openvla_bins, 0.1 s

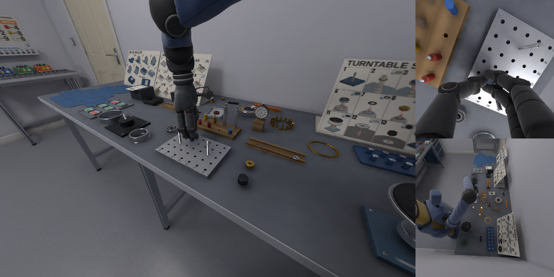R -56 -18 512, 8 84 54, -19 55 -81, 0, tips 0 -5 174, 15 6 176, -15 4 175. Base. Head -3 34. Camera 314, 0 -83 -56

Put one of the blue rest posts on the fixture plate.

128 128 128 128 128 128 0 128 128 128 128 128 128 128 128 128 128 128 128 128 128
